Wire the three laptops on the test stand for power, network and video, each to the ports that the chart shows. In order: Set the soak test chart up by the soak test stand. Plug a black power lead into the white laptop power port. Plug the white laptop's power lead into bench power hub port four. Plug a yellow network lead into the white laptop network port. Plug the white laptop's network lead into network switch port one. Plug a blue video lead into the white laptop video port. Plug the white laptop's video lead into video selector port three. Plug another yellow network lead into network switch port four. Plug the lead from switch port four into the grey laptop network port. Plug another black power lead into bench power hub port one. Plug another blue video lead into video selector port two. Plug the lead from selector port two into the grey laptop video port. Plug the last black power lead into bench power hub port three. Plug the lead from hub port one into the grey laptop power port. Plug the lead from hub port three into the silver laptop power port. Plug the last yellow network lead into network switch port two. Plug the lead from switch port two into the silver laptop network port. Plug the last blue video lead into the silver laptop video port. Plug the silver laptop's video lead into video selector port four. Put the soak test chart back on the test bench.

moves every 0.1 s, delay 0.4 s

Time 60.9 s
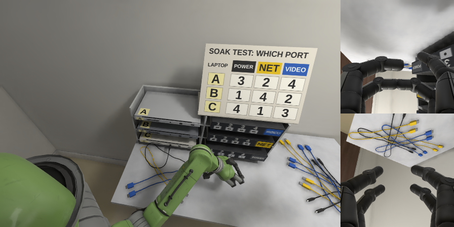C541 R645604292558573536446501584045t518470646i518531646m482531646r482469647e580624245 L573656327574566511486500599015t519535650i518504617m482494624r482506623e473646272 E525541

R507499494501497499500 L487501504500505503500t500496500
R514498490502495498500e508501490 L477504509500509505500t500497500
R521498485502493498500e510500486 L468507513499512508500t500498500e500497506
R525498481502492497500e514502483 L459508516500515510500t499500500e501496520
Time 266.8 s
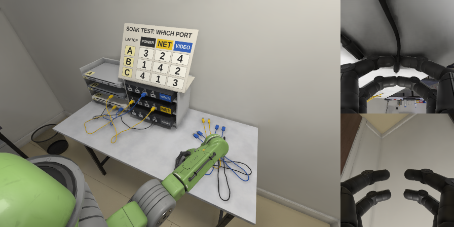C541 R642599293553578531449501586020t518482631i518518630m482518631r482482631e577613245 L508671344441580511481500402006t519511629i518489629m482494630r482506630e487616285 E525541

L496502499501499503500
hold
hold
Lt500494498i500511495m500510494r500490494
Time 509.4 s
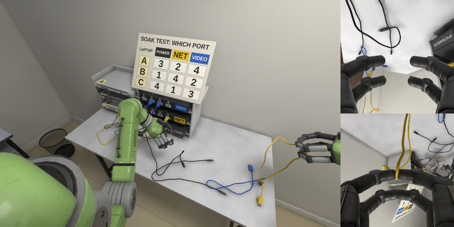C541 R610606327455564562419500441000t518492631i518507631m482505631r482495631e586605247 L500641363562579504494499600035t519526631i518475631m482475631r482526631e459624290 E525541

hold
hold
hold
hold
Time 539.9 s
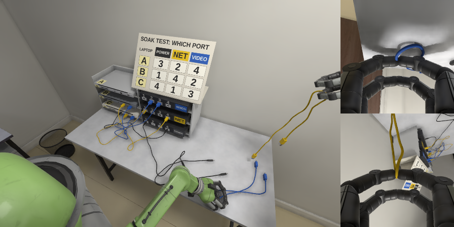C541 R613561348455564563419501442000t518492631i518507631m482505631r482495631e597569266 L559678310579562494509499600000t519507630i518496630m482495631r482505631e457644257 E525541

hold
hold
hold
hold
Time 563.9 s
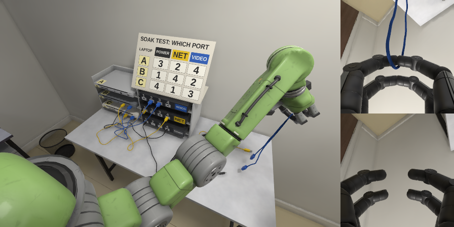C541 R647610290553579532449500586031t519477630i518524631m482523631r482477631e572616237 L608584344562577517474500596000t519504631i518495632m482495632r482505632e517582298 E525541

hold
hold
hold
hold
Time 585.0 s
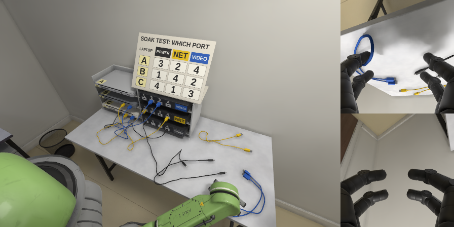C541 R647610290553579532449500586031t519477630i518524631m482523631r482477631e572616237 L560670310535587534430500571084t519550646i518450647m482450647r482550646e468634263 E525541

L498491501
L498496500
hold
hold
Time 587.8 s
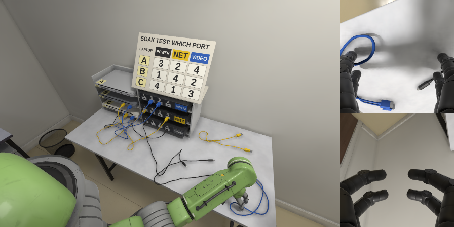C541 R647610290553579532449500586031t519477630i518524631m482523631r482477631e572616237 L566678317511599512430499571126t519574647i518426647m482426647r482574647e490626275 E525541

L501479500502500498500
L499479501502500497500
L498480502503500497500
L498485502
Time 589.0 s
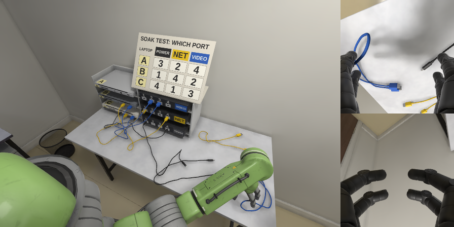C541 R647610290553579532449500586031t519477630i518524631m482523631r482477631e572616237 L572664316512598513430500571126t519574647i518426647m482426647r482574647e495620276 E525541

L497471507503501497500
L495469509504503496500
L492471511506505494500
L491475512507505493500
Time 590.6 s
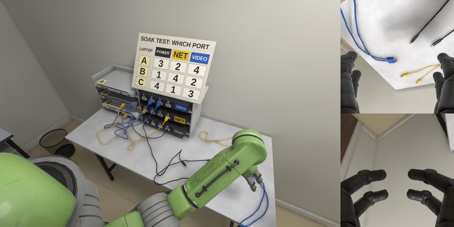C541 R647610290553579532449500586031t519477630i518524631m482523631r482477631e572616237 L569642324526594523436499577126t519574647i518426647m482426647r482574647e490617276 E525541

B517555553
B516552550
B514543542
B510531531
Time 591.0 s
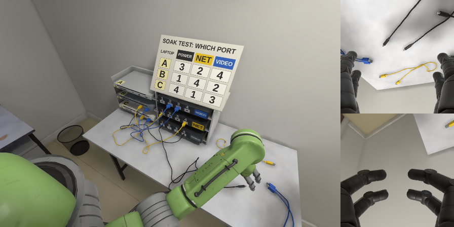C541 R646610291553579532448500586031t519477630i518524631m482523631r482477631e573616234 L567642325526594523436499576126t519574647i518426647m482426647r482574647e491617275 E525541

B505516517
hold
hold
hold
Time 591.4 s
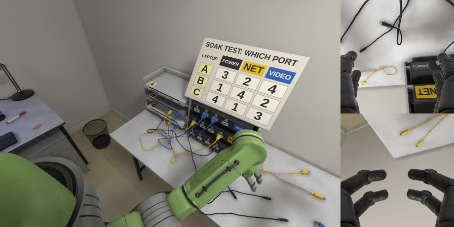C542 R647609289554578531449501586031t519477630i518524631m482523631r482477631e575615233 L569642323527594522436500577126t519574647i518426647m482426647r482574647e494617273 E525541

hold
hold
hold
hold
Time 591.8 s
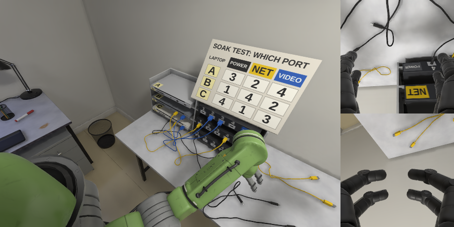C541 R647610290553579532449500586031t519477630i518524631m482523631r482477631e572616237 L569642324526594523436499577126t519574647i518426647m482426647r482574647e490617276 E525541

hold
R500500498t500499500m500499500r500501500 L499499499
R496501501500502500500t500504500i500495500m500495500r500505500 L491498503500499500500
R491503505500504500500r500505500 L481496509501497499500
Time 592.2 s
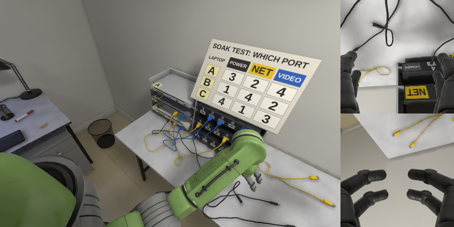C541 R647610290553579532449500586031t519477630i518524631m482523631r482477631e572616237 L569642324526594523436499577126t519574647i518426647m482426647r482574647e490617276 E525541

R483505510499506501500t500504500i500495500m500496500r500504500 L468493517502495498500
R478508512499509502500t500501500i500499500m500499500r500501500 L457492523502493498500
R474510514499511502500t500501499i500495498m500495498r500505498 L449489527502492498500
R473512515499512502500t500501500i500499500m500499500r500501500 L445488528502491498500
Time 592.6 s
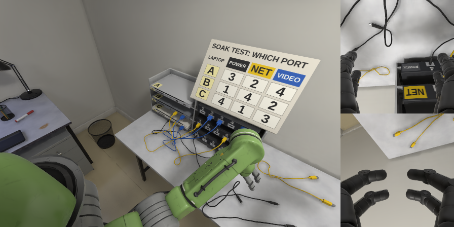C541 R646610291554579531450500587026t519479631i518521631m482520631r482480631e571616237 L566641325526594523435499576126t519574647i518426647m482426647r482574647e489617276 E525541

R474513515499512502500t500502500i500496499m500496499r500504499 L444488528503491498500
R475513515499512502500i500501501m500501501r500499501 L443489528503491498500
R474512516500511502500 L443489529503491498500
R472512515500511503500 L443488530503491499500e486503501
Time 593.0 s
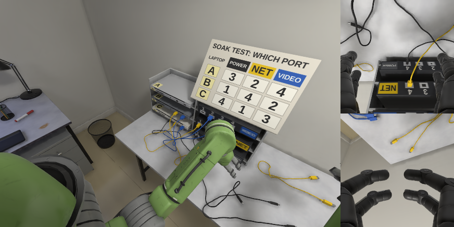C541 R637615296555580522463500593019t519482630i518517630m482516630r482484630e568616239 L548637335527592529427500569126t519574647i518426647m482426647r482574647e480619275 E525541

R472512515500512503500 L444488530503491499500
R474513514500512503500m500501500r500499500 L445488530504491499500
R474513514500512503500e494496513 L444487530504490499500
R473512514500511503500 L444487530504490499500
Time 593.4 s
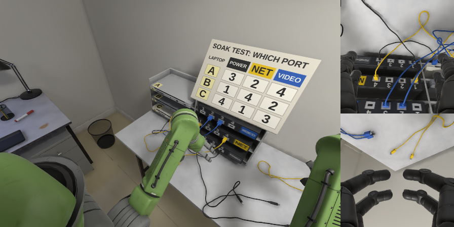C541 R626620303556582512480500598018t519483630i518517630m482516631r482484631e563616242 L524632348526590536419501559126t519574647i518426647m482426647r482574647e470620273 E525541

R476515513500511502500 L444487530504491499500
R480519511500510502500 L444485529505491499500
R488525505500508501500 L444483525506490498500
R495532500500507500500 L444482522508490498500
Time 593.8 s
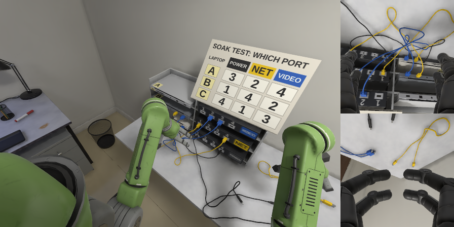C541 R615626309554584501498500600018t519483630i518517631m482517631r482483631e560613246 L500627361523587543412500547126t519574647i518426647m482426647r482574647e465620275 E525541

R501538495501506500500 L444481520509490498500
R504540493501505499500 L444481519510490498500
R505541491500504499500e499510495 L443480518510489498500e484503513
R504541490500504499500 L442480518510489499500
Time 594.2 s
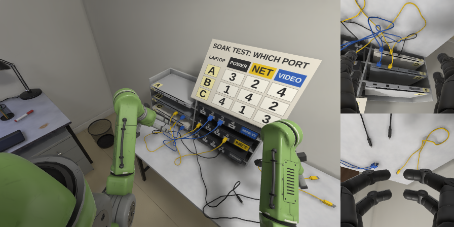C541 R608635312552585494511500599018t519483630i518517631m482517631r482483631e558612248 L476621373520583552406501535126t519574647i518426647m482426647r482574647e461618280 E525541

R503539491500504498500 L444481517510490499500
R502536493500504498500 L449484515509491499500
R502526495 L461488512507493500500
R502517496501501500500 L475492508505495500500
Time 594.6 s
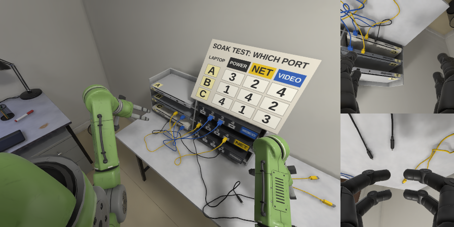C541 R609651310552585490519501598018t519483630i518517631m482517631r482483631e557618246 L455613381515576563403500523126t519574647i518426647m482426647r482574647e455618284 E525541

R501508497501501500500 L489495503
L497498500
hold
hold
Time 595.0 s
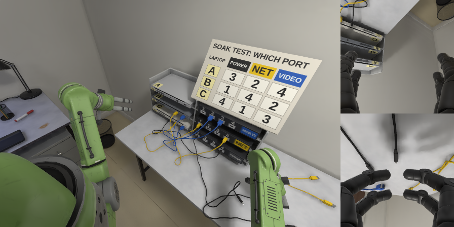C541 R611666307553583486524501597018t519483630i518517631m482517631r482483631e557623242 L434607388508568573401500511126t519574647i518426647m482426647r482574647e448618289 E525541

hold
hold
L501498498
L502498497
hold
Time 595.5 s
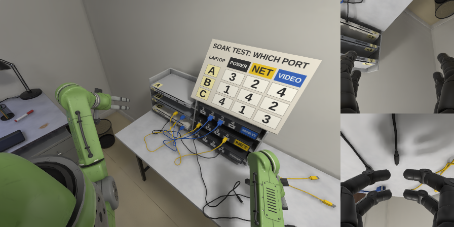C541 R611668307553584486525500597018t519483630i518517631m482517631r482483631e556624242 L430606389507566575400500509126t519574647i518426647m482426647r482574647e447618289 E525541

hold
hold
R503504499499500497500
R505508498498500492500
R507513497496500487500
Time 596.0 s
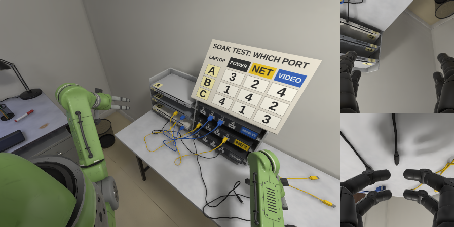C541 R611668307553584486525500597018t519483630i518517631m482517631r482483631e556624242 L431606389507566575400500509126t519574647i518426647m482426647r482574647e447618289 E525541

R509516495495500483500
R509518495496500483500
R508518495497499485500
R505516496498499491500
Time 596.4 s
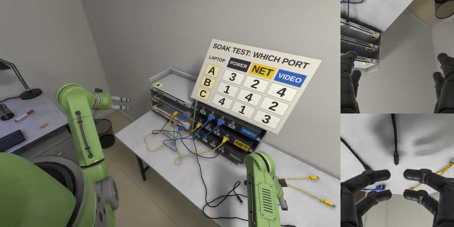C541 R612670306559579484525500597018t519483630i518517631m482517631r482483631e556625242 L431606389507566575400500509126t519574647i518426647m482426647r482574647e447618289 E525541

R503514498499500496500
R502510499
R501508499
hold
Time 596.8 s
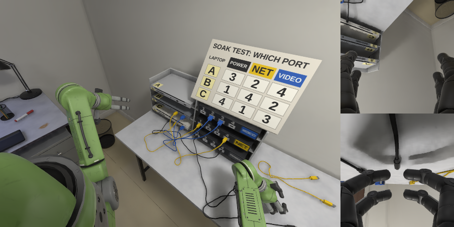C541 R617677305575563480525501597018t519483630i518517631m482517631r482483631e554630242 L431606389507566575400500509126t519574647i518426647m482426647r482574647e447618289 E525541

hold
hold
Rt500499501
Rt500502501i500498501m500497500r500503500
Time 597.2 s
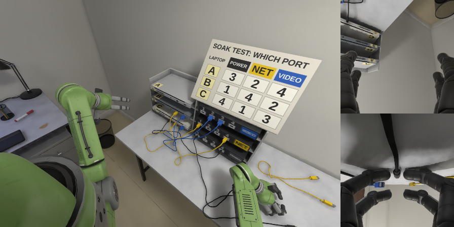C541 R617681305577561479525501597018t519483630i518517630m482517631r482483631e554631243 L431606389507566575400500509126t519574647i518426647m482426647r482574647e447618289 E525541

Rt500504501i500496501m500495500r500505500
Rm500495500r500505500
R500504498t500504500i500495500m500495500r500505500
Rt500503500i500495500m500495500r500505500
Rt500503500i500495500m500495500r500505500
Rt500503500i500499500m500495500r500505500 L501499499
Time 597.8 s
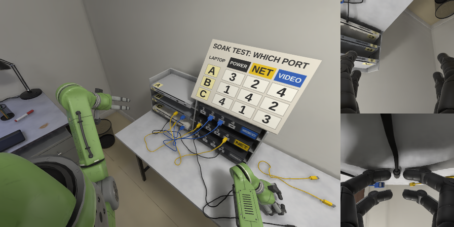C541 R617681305577561480525500597015t518485630i518516631m482515631r482485631e555631243 L431606389507566575400500509126t519574647i518426647m482426647r482574647e448618289 E525541

Rt500499500m500499500r500501500
Rt500504497i500492495m500493495r500507495
Rt500508495i500484491m500487490r500514490
Rt500512493i500480488m500483487r500518487
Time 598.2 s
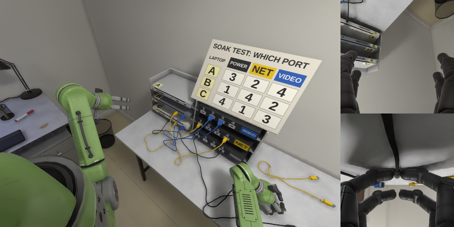C541 R617681305577561480525500597008t518488631i518512631m482509631r482491631e555631243 L431606389507566575400500509126t519574647i518426647m482426647r482574647e448618289 E525541

Rr500517488
Rt500513493m500483489
Ri500480488r500517488
hold
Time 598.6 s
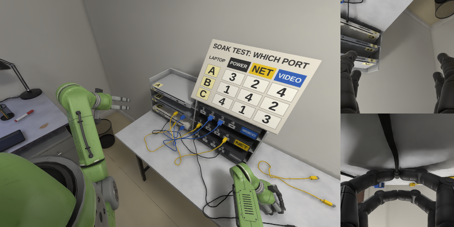C541 R617681305577561480525500597006t518489629i518511629m482506629r482494630e555631243 L431606389507566575400500509126t519574647i518426647m482426647r482574647e447618289 E525541

R501500498
R501497498
R501491498
R500486498t500509494i500485491m500488493r500512492
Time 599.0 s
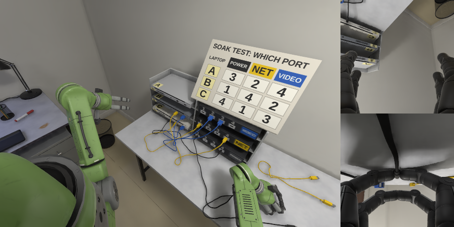C541 R617681305577561480525500597006t518490630i518511630m482505629r482495629e555631243 L431606389507566575400500509126t519574647i518426647m482426647r482574647e448618289 E525541

R500485498t500505496i500490494m500493496r500507496
R500486499
R501491499
Ri500491495
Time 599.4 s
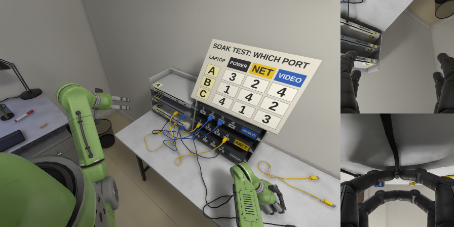C541 R617679305576561480525501597005t518490630i518511631m482505629r482495629e554631242 L431606389507566575400500509126t519574647i518426647m482426647r482574647e447618289 E525541

hold
hold
hold
hold
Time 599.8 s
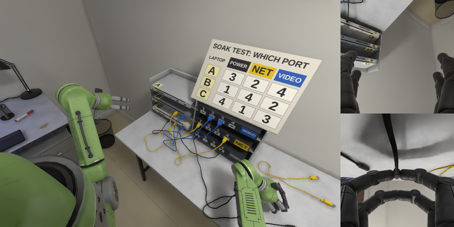C541 R617674305576561480525501597005t518489630i518510630m482506629r482495629e554630242 L431606389507566575400500509126t519574647i518426647m482426647r482574647e447618289 E525541

R493496500500497500500
R485492502500493500500
R473487506500487500500
R463483509501482500500
R456481510500479501500t500506496i500490494m500492495r500509495
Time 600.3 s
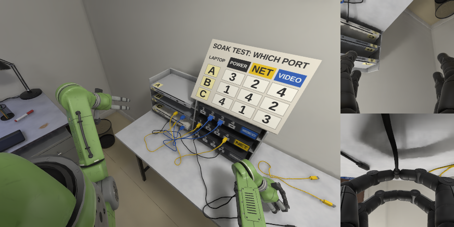C541 R617674305576561480525501597006t518489630i518511630m482506629r482495629e554630242 L431606389507566575400500509126t519574647i518426647m482426647r482574647e447618289 E525541

R452481511500478501500t500508496i500488493m500490495r500511494
R450483512500477500500t500509494i500486491m500488492r500512492
R450487512500476500500t500510494i500484490m500486492r500514491
R450490513500476501500t501512493i500482488m500484490r500516489
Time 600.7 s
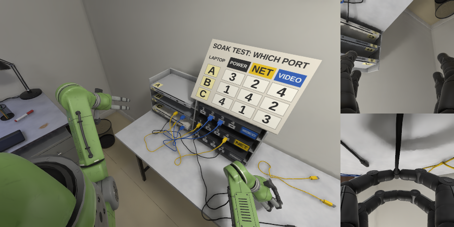C541 R609670307579561491511501599006t518489630i518511630m482506629r482495629e551630235 L431606389507566575400500509126t519574647i518426647m482426647r482574647e447618289 E525541

R449491513500476501500t501514491i500479486m500482488r500518487
R450491515500477501500
R451492518500479501500r500519487
R453494524499483501500
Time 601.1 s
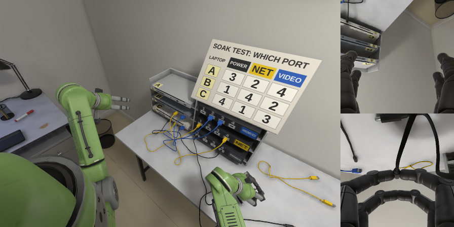C541 R585662314576561520474501596005t518489630i518511630m482505629r482495629e548629225 L431606389507566575400500509126t519574647i518426647m482426647r482574647e447618289 E525541

R455495529499487501500
R456495532500489501500
R457496532500490501500
R462497531500491501500
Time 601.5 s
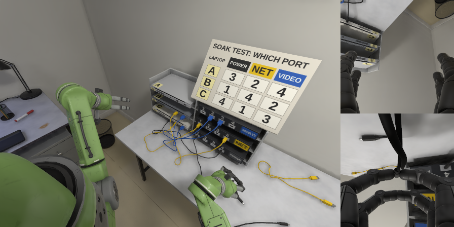C541 R566658320567562541447501585005t519490630i518511631m482505629r482495629e548629222 L431606389507566575400500509126t519574647i518426647m482426647r482574647e447618290 E525541

R469500531500492501500
R486507532501494501500
R503516533501496501500
R518524533501497500500
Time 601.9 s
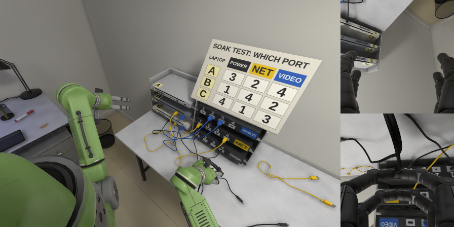C541 R547657333558563552432501573005t519490630i518511631m482505629r482495630e542628233 L431606389507566575400500509126t519574647i518426647m482426647r482574647e447618289 E525541

R527527533
R530527533502499500500
R528525531
R521519522
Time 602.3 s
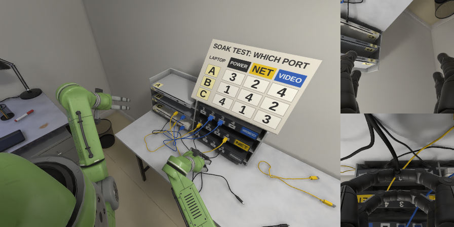C541 R537658347552563557425501567005t519490630i518511631m482505629r482495630e537627244 L431606389507566575400500509126t519574647i518426647m482426647r482574647e448618289 E525541

R513512513501500500500
R506506505
Rt499512492i500481488m500484489r500517489
Rt499508495i500486492m500489494r500511493
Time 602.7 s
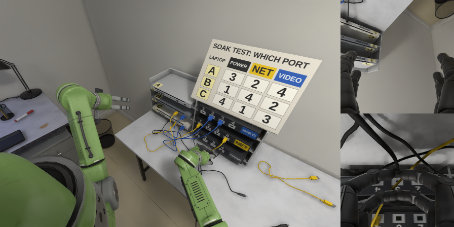C541 R548671364552562559424501565005t519490630i518511631m482505629r482495630e538628253 L431606389507566575400500509126t519574647i518426647m482426647r482574647e447618289 E525541

Rt499507496i500489494m500492495r500509495
hold
hold
R502500499m500491495
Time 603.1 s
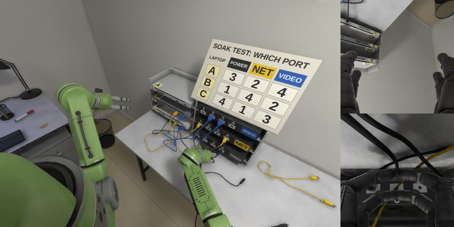C541 R552674367552561559424501565005t519490630i518511631m482505629r482495630e539628256 L431606389507566575400500509126t519574647i518426647m482426647r482574647e448618289 E525541

hold
hold
hold
R503498500501499499500
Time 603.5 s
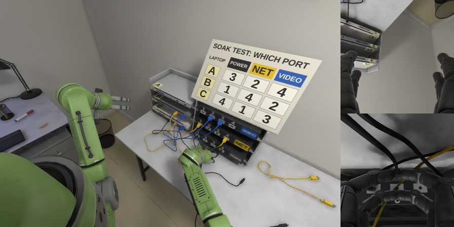C541 R552674367552561559424501565005t518490631i518511631m482506629r482495630e539628256 L431606389507566575400500509126t519574647i518426647m482426647r482574647e448618289 E525541

R506497502503499498500
R508495505504500497500
R508493507504500497500
R507493507503499498500i500488493m500490495r500510494
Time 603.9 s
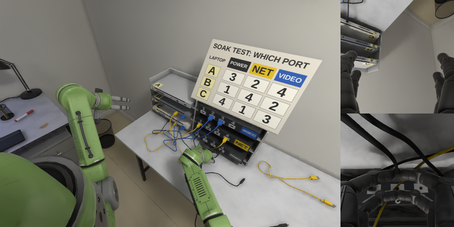C541 R552675367552561559424501565005t518490631i518511631m482506629r482495630e539628256 L431606389507566575400500509126t519574647i518426647m482426647r482574647e448618289 E525541

R507495506t500509495i500486492m500488493r500512493
R507495504501500499500t500510494i500484490m500486492r500514491
R505496503t500511493i500482489m500485490r500516490
Rt500513492i500480487m500483489r500517488
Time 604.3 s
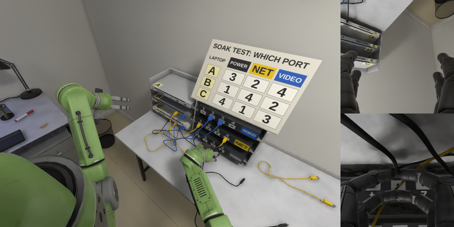C541 R554673369554557562424501565005t518490631i518511631m482506629r482495630e540628256 L431606389507566575400500509126t519574647i518426647m482426647r482574647e448618289 E525541

Rt501514491i500478485m500481487r500519486
R503500499
hold
Re501506500 Le500499501
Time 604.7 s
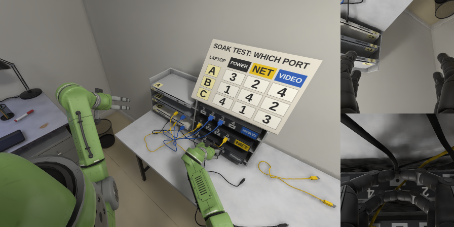C541 R557671372554555563424500565005t518490631i518511631m482505630r482495630e540628258 L431606389507566575400500509126t519574647i518426647m482426647r482574647e448618289 E525541

R502498499
R504495502500499500500
R506492504500498500500
R505493504
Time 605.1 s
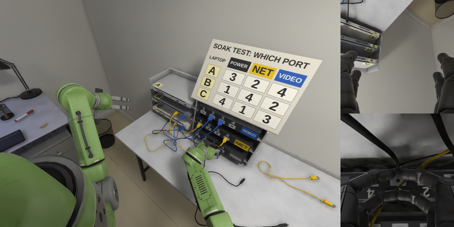C541 R557671372555555563424501565005t519490631i518511631m482505629r482495630e540628258 L431606389507566575400500509126t519574647i518426647m482426647r482574647e448618289 E525541

R504495502
R505496503
R505498503
R505499503
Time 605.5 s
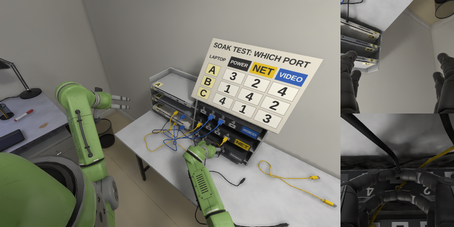C541 R558669373554555564424501564005t519490631i518511631m482505629r482495630e541628258 L431605389507566575400500509126t519574647i518426647m482426647r482574647e448617289 E525541

R505499504
R506498504502499498500
R506497504504499497500
hold
